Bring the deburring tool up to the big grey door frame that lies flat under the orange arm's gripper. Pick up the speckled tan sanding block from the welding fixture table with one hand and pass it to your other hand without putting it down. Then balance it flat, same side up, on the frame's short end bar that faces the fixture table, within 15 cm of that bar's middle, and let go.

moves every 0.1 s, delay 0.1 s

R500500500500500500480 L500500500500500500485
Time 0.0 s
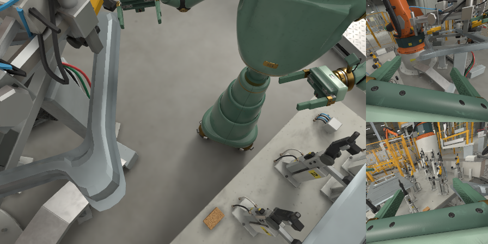C569 R469643386517507402401503483110e503690466 L577642325403515481488539591110e687680341

R500500499502500500500 L500502500501500497500
R501502498505500501500 L500506500503501494500
R501503497508501502500 L500510499504501490500
R501505497510501502500 L500513499505501486500
R501505497512501502500 L501514498506501484500
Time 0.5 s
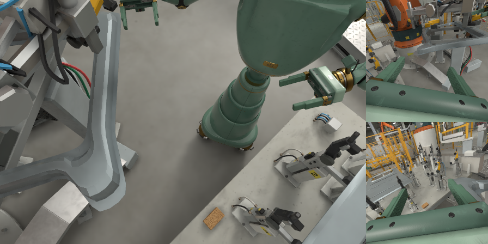C569 R469644385516516403401502484090e501688467 L577646324405526482493536593095e687677338

R500506496513501503500 L501515499506501483500
R501506495514501503500 L501516499506500482500
R501506495514501502500 L501516499506500482500
R501506496514501502500 L500515498507500482500
R501506496515501503500 L500515498507500482500
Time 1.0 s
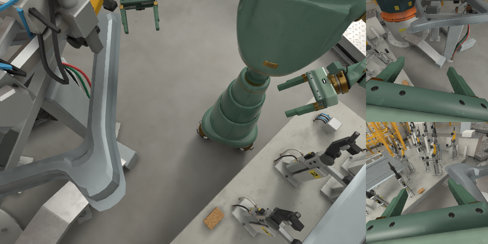C569 R469648382513540409401502486090e494678472 L578654323418556488504526597095e683665329

R501506495515501503500 L500516498506499481500
R501506495514501502500 L499516498505499481500
R501506495514501502500 L498515498505499482500
R501506495515501503500 L496515498506498482500
R501506495515501503500 L492516497506497482500
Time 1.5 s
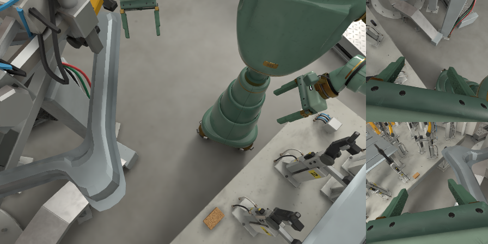C569 R470651380510563423401500488090e485665473 L577663322442581495508512599095e674653323

R501506495514501502500 L487516496506496483500
R501506494514501502500 L475513495506493489500
R502506492515501502500 L459509493505490497500
R502505486510501501500 L449505491503489502500
R502504479504501501500 L446504490501488503500e451503508
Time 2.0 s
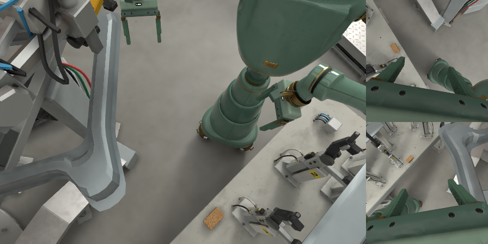C569 R471655376506581442401499489090e477650468 L563670319459591499498499600095e656646320

R502502474 L447503490499487501500e449498511
R503500471500499500500 L451504491498487498500e450489513
R503498472499498499500 L457504492498488497500e456483514
R503497476498497500500 L464503494498490499500e464486514
R503497484 L477501496498493500500
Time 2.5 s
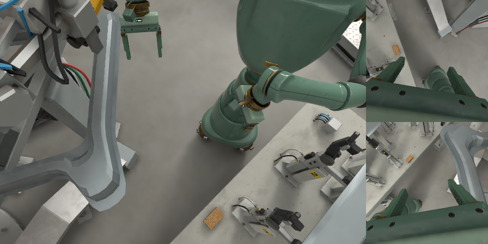C569 R472656362506583444401500488090e472638460 L537672314463592490476500597095e629641325

R502498493498499500500 L490500499
hold
hold
R501499500 L501499500500500501500
hold
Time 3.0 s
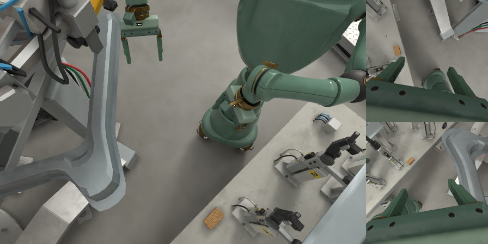C569 R472655359507582443401499487090e471635458 L533673313463592487471502596095e623639328

L500500500
R501502501 L500502500
R501507501e500510499 L500507500e501501498
R500512500e500517498 L500512500e502504497
R499516500e499522498 L501516500e503509497
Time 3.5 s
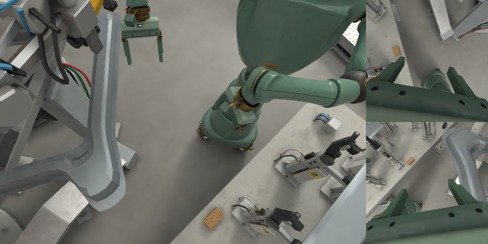C569 R472658359507582442401499487090e471637458 L533675313463592488471501596095e624640328

R500519500e500524498 L500519500e502514498
R501525500e500526499 L500524500e502517498
R501526500e500527499 L501527500e502518497
R500526501e500528499 L501525500e502519497
R500523500e500528498 L500523500e501520498
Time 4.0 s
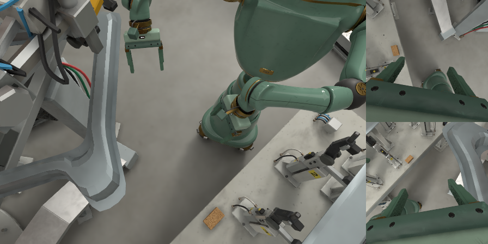C569 R472670359507581442401499487090e471650457 L533687313463592487471501596095e625647326

R500521500e500524498 L500520500e500518498
R500518500e500521498 L501519501e500516497
R501520501e500523498 L501520501e501517497
R501519501e500524498 L501520500e500517497
R500519500e500523498 L500519500e500517497
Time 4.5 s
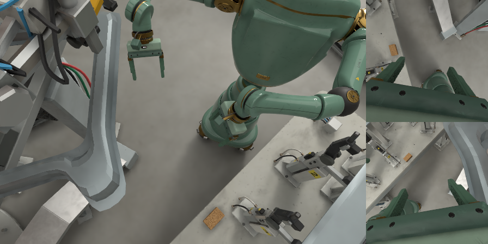C569 R472681359507581442401499487090e471664456 L533699313463592488471501596095e625657325

R500519500e499523497 L500518500e500517497
R500520500e499525497 L500520500e500519497
R501521500e500526497 L501522500501500500500e500520496
R501523500e500526497 L501523500e501520496
R500521500e500525497 L500520500e500518496
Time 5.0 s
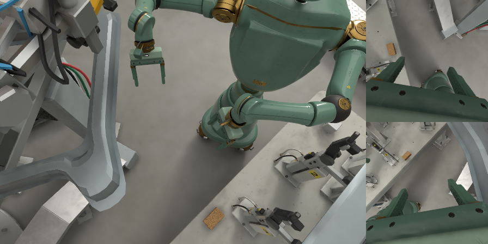C569 R472693358507582443401499487090e471677455 L533710313463592488471501596095e625667323

R500521501e500527497 L500521501e500519496
R500521501e500527497 L500522501e500519496
R501521500e500525497 L500521500e500518496
R501519500e499523497 L500519500e500517496
R501520500e499525496 L501519500e501518495
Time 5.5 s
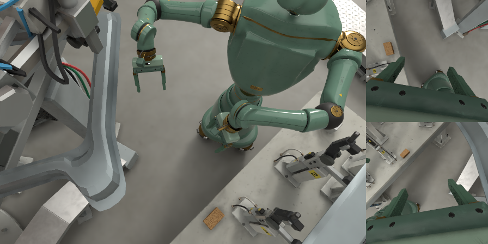C569 R472704358507581442401499487090e471691454 L533721313463592488471501596095e625677321

R500522500e500528496 L501521500e501519494
R500521500e500527496 L500521500e500518495
R500520501e500525497 L500520501e500517495
R501517501e499524496 L501516501e500515494
R501512501e498521495 L501512501e501512495
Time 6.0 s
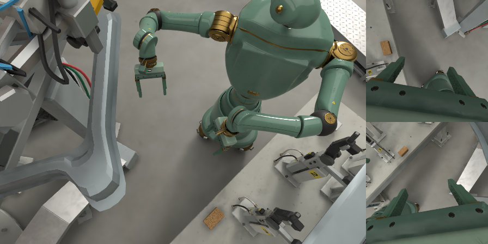C569 R472715359507581442401499487090e471705452 L533732313463592488471501596095e625686319

R501507501e499513497 L501507500e500506497
Re500505499 L500502500499500500500e500500499
R501500501 Le501499500
hold
hold
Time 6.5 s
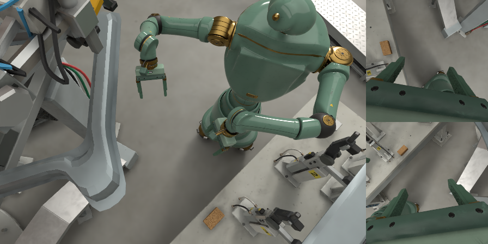C569 R472717359507581442401499487090e470711451 L533735313463592487471502596095e626689317

R500501500
hold
R500503501 L501503501
R500507500e500508499 L501507500e501504498
R500512499e500514497 L500513500e500509497
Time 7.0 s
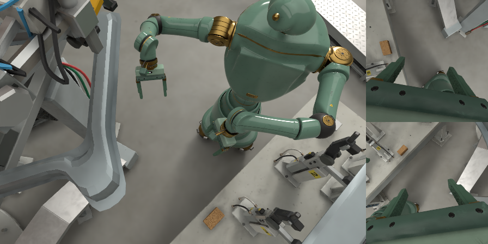C569 R472718359507581442401499487090e470711451 L533736313463592487471501596095e626689317

R500517499e500520496 L500517499501500500500e500514495
R500521499e500524497 L500521499e500517494
R501525500e500528497 L500525500e500521493
R501527500501500500500e501530497 L500527500e499523493
R500524500e500526497 L500524500e499521493
